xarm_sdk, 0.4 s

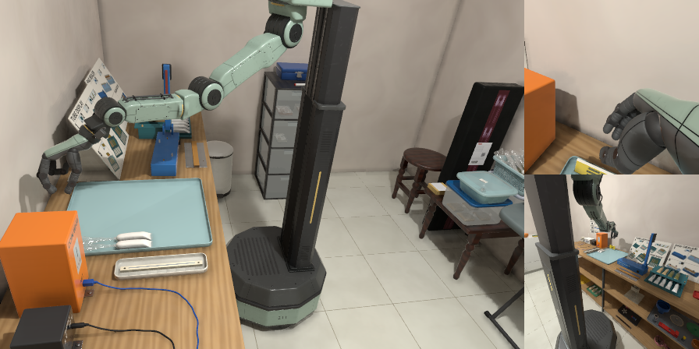R 814 476 195, 9 34 -94, 100 1 10, 22, tips 19 36 148, 31 76 150, 8 77 150, -14 48 80. Base. Camera 475 1508 836, -21 -84 -50, -98 18 9
arm.set_servo_cartesian([814.5, 475.8, 194.6, 174.0, -19.8, 92.8])
arm.set_gripper_position(160)
arm.move_thumb(19.1, 35.7, 148.3)
arm.move_index(31.2, 76.5, 149.8)
arm.move_middle(8.2, 76.7, 150.0)
arm.move_ring(-13.6, 48.4, 80.2)
base.move(0.0, 0.0, 0.0)

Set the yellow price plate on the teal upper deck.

arm.set_servo_cartesian([814.5, 476.0, 176.8, 174.1, -19.8, 92.8])
arm.set_gripper_position(165)
arm.move_thumb(19.0, 35.1, 148.1)
arm.move_index(31.3, 76.6, 149.8)
arm.move_middle(8.2, 77.1, 149.3)
arm.move_ring(-13.6, 48.4, 79.7)
base.move(0.0, 0.1, 0.0)
